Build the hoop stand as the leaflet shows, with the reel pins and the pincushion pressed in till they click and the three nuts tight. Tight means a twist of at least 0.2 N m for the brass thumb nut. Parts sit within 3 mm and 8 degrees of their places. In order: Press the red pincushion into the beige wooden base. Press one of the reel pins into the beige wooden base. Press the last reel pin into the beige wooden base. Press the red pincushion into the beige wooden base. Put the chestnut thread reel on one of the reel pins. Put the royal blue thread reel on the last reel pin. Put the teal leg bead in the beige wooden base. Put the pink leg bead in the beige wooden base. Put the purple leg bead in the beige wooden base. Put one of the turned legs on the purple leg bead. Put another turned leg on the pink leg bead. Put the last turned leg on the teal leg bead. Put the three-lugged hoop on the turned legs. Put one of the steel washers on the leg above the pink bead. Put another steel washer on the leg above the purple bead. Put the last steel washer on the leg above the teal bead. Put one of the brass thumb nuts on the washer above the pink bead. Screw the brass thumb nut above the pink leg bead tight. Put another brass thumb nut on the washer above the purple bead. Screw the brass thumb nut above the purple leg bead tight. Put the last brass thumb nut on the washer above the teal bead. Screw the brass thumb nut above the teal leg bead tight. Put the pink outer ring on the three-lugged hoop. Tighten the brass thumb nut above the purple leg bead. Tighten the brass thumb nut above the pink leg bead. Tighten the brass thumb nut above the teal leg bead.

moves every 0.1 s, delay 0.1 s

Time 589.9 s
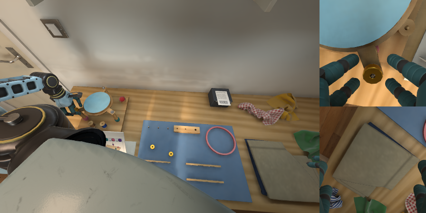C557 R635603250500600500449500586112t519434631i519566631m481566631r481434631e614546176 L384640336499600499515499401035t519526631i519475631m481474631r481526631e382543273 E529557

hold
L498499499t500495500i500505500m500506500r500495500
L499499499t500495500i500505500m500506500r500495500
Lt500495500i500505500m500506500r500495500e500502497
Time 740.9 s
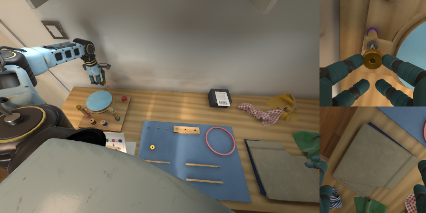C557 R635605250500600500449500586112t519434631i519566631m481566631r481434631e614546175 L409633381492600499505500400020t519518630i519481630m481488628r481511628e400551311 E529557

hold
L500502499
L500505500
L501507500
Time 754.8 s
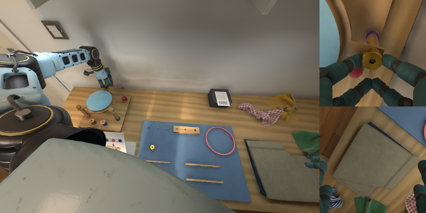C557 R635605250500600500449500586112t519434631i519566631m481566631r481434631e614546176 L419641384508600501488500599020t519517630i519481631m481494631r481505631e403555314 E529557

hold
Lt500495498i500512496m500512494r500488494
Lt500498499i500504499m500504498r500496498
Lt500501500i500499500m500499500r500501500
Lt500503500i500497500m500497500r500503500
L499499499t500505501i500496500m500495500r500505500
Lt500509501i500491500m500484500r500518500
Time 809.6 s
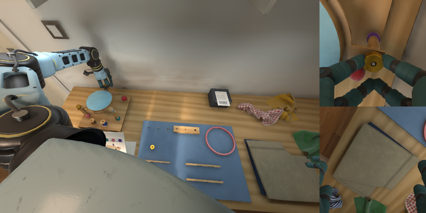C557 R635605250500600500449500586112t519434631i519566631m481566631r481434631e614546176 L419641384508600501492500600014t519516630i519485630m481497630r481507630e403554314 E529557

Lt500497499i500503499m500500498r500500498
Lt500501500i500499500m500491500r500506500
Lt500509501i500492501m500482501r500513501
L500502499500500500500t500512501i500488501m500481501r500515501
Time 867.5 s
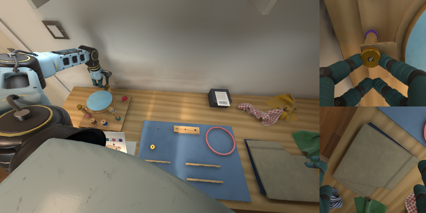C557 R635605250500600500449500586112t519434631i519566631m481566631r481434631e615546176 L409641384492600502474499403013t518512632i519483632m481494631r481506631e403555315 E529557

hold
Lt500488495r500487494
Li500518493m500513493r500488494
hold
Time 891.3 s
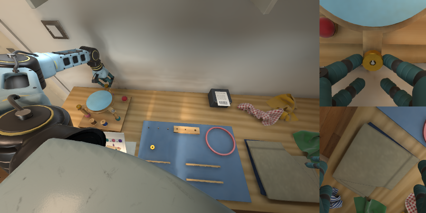C557 R635605250500600500449500586112t519434631i519566631m481566631r481434631e614546175 L415642388501600509401500514022t518519632i519480631m481483631r481518631e403555314 E529557

Lm500505500r500495500
Lt501500500m500505500r500495500
Lm500505500r500495500
Lm500505500r500495500
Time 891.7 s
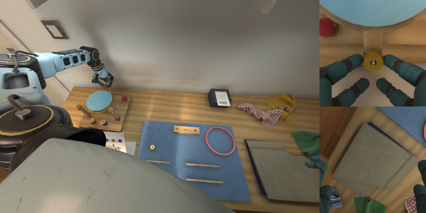C557 R635605250500600500449500586112t519434631i519566631m481566631r481434631e614546175 L415642388501600509401500514024t518520631i519480631m481488631r481512631e403555314 E529557

Lm500505500r500495500
Lm500505500r500495500
Lt499496499i500505499m500504498r500496498
Lt499492498i500511497m500509495r500491495
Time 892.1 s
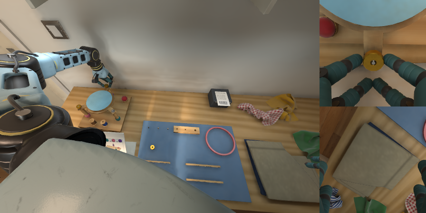C557 R635605250500600500449500586112t519434631i519566631m481566631r481434631e614546175 L415642388501600509401500514025t519520631i519479631m481493631r481507632e403555314 E529557

Lt500490496i500515495m500513492r500487492
Lt500491497m500512493
L500499499t500490497m500513494r500487494
Lt500491497i500513495
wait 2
L501499499500505500500t500485495i500522491m500521488r500479488
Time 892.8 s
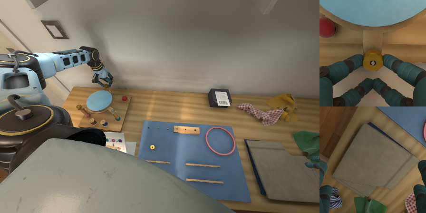C557 R635605250500600500449500586112t519434631i519566631m481566631r481434631e614546175 L415642388501600509401500514020t519518630i519482630m481495630r481506630e403555314 E529557

L502499499500510500500t500478490i500531483m500529479r500470479
L502499499500510500500i500532483m500530479
Lr500470479
Li500532482
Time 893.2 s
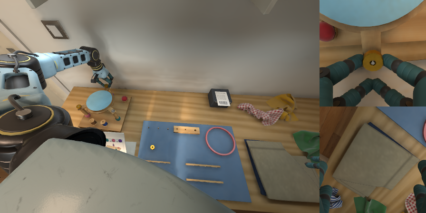C557 R635605250500600500449500586112t519434631i519566631m481566631r481434631e614546175 L415642388502600509403500523018t519517630i519483630m481495630r481505630e403555314 E529557

hold
hold
L501499499501503500500
L501499499501505500500
L501499499500505500500
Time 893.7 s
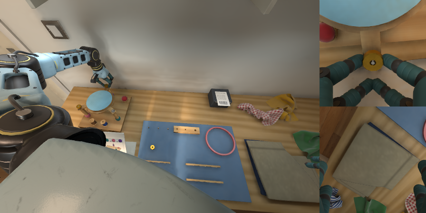C557 R635605250500600500449500586112t519434631i519566631m481566631r481434631e614546175 L415642388502600509403500525018t519517630i519483630m481495630r481505630e403555314 E529557

hold
hold
hold
L501499499500503500500
L501499499501505500500
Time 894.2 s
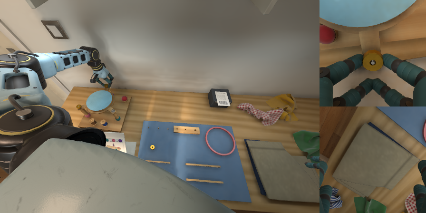C557 R635605250500600500449500586112t519434631i519566631m481566631r481434631e614546175 L416642388502600509404500528018t520517630i519483630m481495630r481505630e403555314 E529557

L501499499501505500500
L501499499
hold
hold
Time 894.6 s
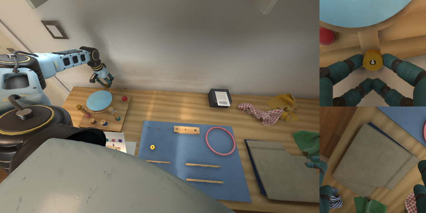C557 R635605250500600500449500586112t519434631i519566631m481566631r481434631e614546176 L416642388503600509405500532019t520518630i519483630m481495630r481505630e403555314 E529557

L501499499500503500500
L501499499500504500500
hold
hold
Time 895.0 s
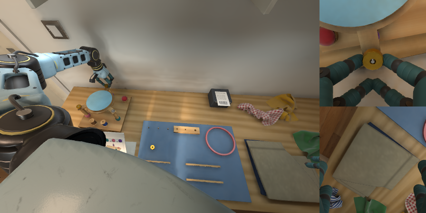C557 R635605250500600500449500586112t519434631i519566631m481566631r481434631e614546175 L416642388503600509406500535017t519517630i519483630m481495630r481505630e403555313 E529557

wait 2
Lt500489496i501517493m500516491r500483491
Lt501500500i500501500m500501500r500501500
Lt500502500i500498500m500498500r500502500
Lt500504500i500496500m500496500r500504500
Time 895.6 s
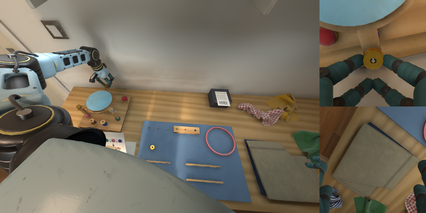C557 R635605250500600500449500586112t519434631i519566631m481566631r481434631e614546175 L416642388503600509407500536020t519519630i519482631m481494631r481507631e403555313 E529557

Lt500508500i500492500m500486500r500513500
Lt500509500i500491500m500484500r500515500
L500499499t500505500i500495500m500486500r500513500
Lt500498500i500500501m500492500
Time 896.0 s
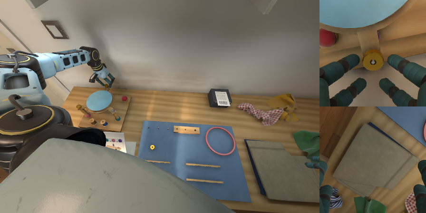C557 R635605250500600500449500586112t519434631i519566631m481566631r481434631e614546175 L416642388503600509407500536037t519527630i519474631m481481631r481519631e403555314 E529557

hold
hold
Lt500499501i500501500
hold
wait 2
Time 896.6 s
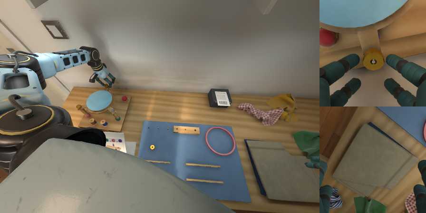C557 R635605250500600500449500586112t519434631i519566631m481566631r481434631e614546175 L416642388503600509407500536033t519524631i519476631m481476631r481524631e403555314 E529557

L499499499500498500500t500501500i500499500r500501501
L498499498500494500500
L497499498500490500500m500499500r500501500
L497499498500487500500
L497498498500488500500
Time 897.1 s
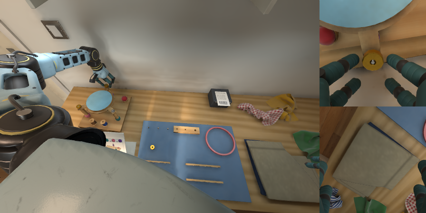C557 R635605250500600500449500586112t519434631i519566631m481566631r481434631e614546175 L415641388503600509405500530034t519525631i519475631m481476631r481525632e403555313 E529557

L498498498500490500500
L498499499500494500500
hold
hold
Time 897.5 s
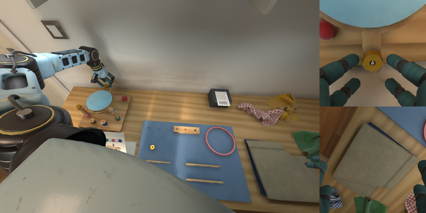C557 R635605250500600500449500586112t519434631i519566631m481566631r481434631e614546175 L415641387501600509402500517034t519525631i519475631m481475631r481525631e402555313 E529557

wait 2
L501500499t500494500i500506500m500504500r500495500
hold
Lt500494500i500506500m500504500r500495500
Lt500494500i500506500m500504500r500495500
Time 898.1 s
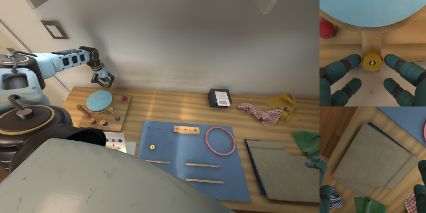C557 R635605250500600500449500586112t519434631i519566631m481566631r481434631e614546175 L415641388501600509401500517026t519521631i519479631m481477631r481522631e402555313 E529557

Lt500494500i500503500m500504500r500495500
Lt500500499i500500499m500504500r500495500
Lm500504500r500495500
Lt500500499i500501499m500504500r500495500
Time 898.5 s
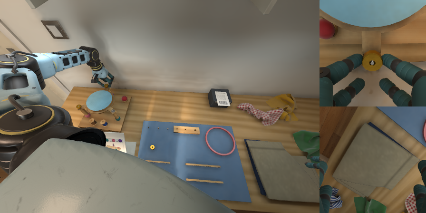C557 R635605250500600500449500586112t519434631i519566631m481566631r481434631e614546175 L415641388501600509401500517022t519518632i519480632m481482631r481517631e402555313 E529557

Li500501500m500504500r500495500
Lm500504500r500495500
Lm500504500r500495500
Lm500504500r500495500
